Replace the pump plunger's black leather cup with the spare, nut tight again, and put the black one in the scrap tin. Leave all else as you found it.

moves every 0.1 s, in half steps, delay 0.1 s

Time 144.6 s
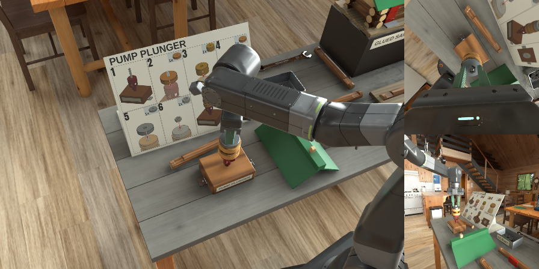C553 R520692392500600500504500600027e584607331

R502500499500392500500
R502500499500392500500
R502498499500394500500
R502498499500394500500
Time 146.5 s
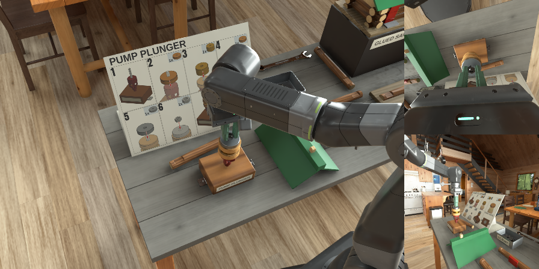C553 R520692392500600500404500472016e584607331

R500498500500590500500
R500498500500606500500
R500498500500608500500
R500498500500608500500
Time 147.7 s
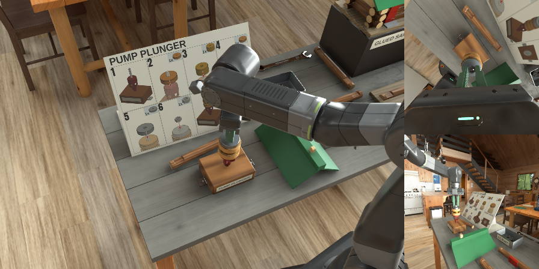C553 R521693392500600500528500596016e584607331

R500498500500608500500
R500498500500608500500
R500498500500608500500
R500498500502608499500
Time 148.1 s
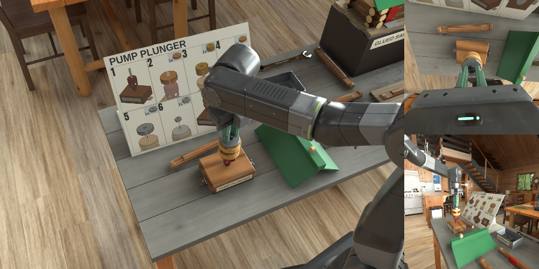C553 R520693392500600499589500546016e584607331

R500498500502608499500
R500500500501608502500
R500500500501608502500
R500500500500608500500
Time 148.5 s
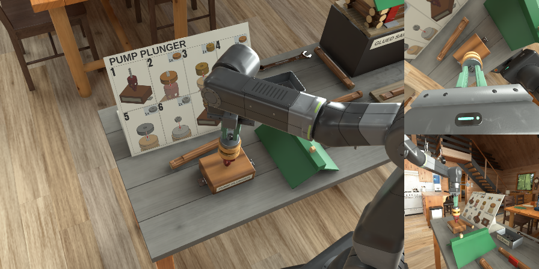C553 R521693392500600500595500468016e584607331

R500500500500608500500
R500500500500608500500
R500500500500608500500
R500500500502608499500
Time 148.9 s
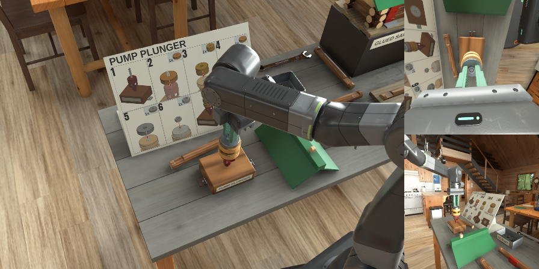C553 R520693392500600499543499410016e584607331

R500500500502600499515
R500498500500564500511
hold
hold
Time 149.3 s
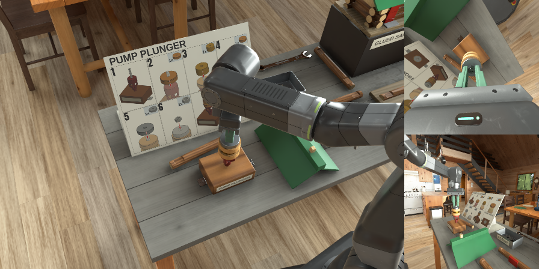C553 R520693392500600499477500403016e583607331

hold
R502500499
hold
hold
hold
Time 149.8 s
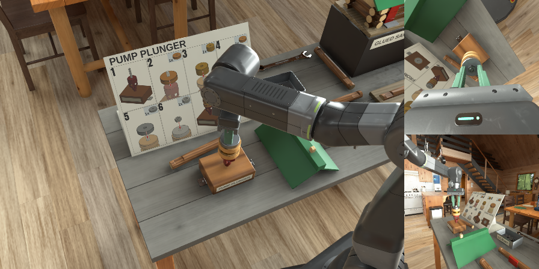C553 R520693393500600500476500403027e583607331

R502500499500456500500
R502500499500410500500
R502498499501394502500
R502498499501392502500
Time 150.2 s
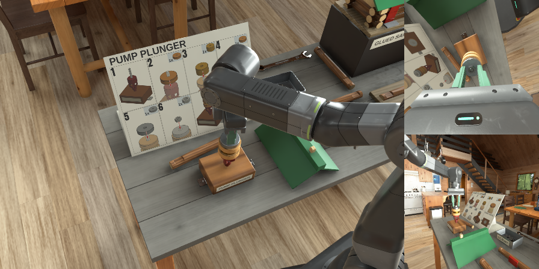C553 R520693393500600500518500402027e583607331

R502498499500392500500
R500500500500392500500
R500500500500392500500
R502500499500392500500
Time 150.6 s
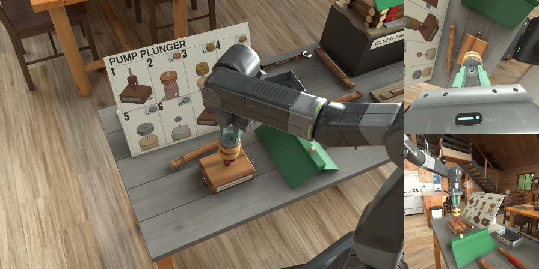C553 R520693393500600500583500445027e584607331

R502498499500392500500
R502498499500392500500
R502498499500392500500
R502500499500392500500
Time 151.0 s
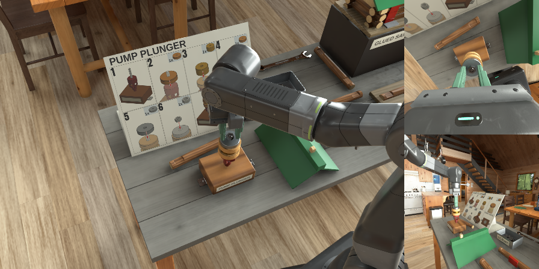C553 R520693393500600500598500522027e584607331

R502500499500392500500
R502500499500392500500
R502500499500392500500
R500498500500392500500
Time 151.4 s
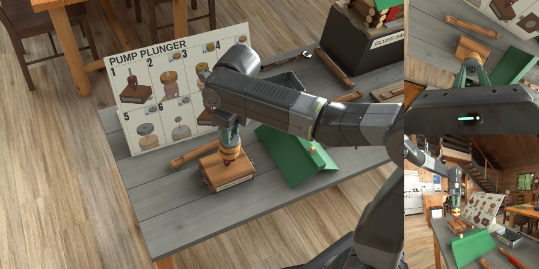C553 R520693392500600500552500586027e584607331

R500498500500394500500
R502500499500394500500
R502500499500392500500
R502498499500392500500
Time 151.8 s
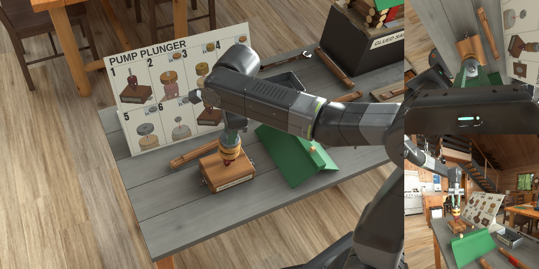C553 R520693392500600500475500597027e584607331

R502498499500392500500
R502500499500392500500
R502500499501392502500
R500498500501392502500
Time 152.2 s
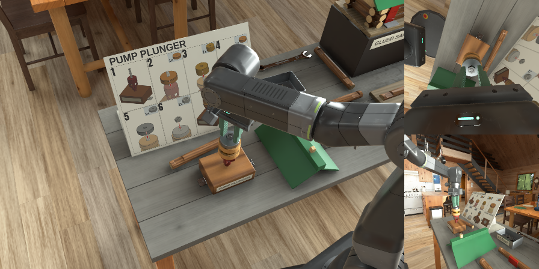C553 R520693392500600500413501549027e584607331

R502498499500392500500
R502500499500400500500
R502500499500436500500
hold
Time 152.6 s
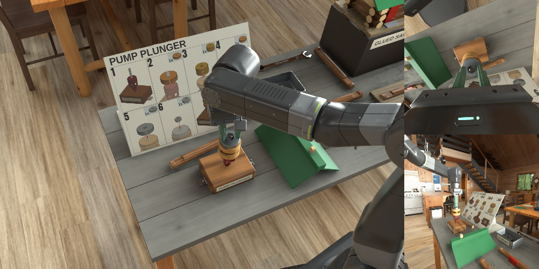C553 R520693392500600500403500476027e584607331

hold
R500498500500500500473
hold
hold
hold
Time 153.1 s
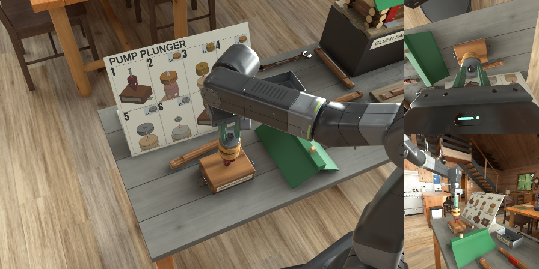C553 R520693392500600500404500472027e584607331

R502500499
hold
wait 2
R502500499500546500500
R502500499501590502500
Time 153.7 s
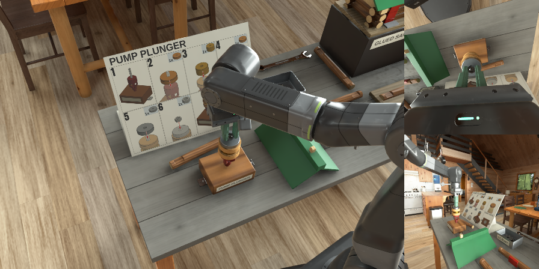C553 R520693393501600500403500476016e584607331

R502500499500606500500
R500500500500606500500
R500500500500608500500
R500500500500608500500
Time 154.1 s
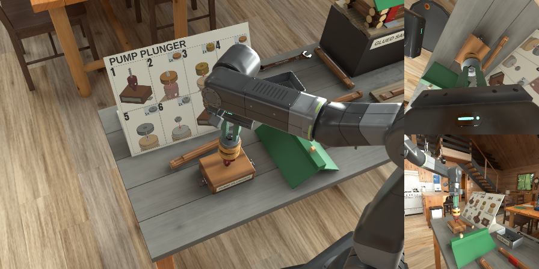C553 R521693393500600500414500552016e584607331

R500500500500608500500
R500500500500608500500
R500500500500608500500
R500500500500608500500
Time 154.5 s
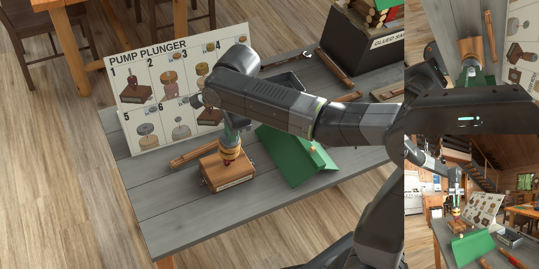C553 R521693392500600500478500598016e584607331

R500500500500608500500
R500500500500608500500
R500500500500608500500
R500500500500608500500
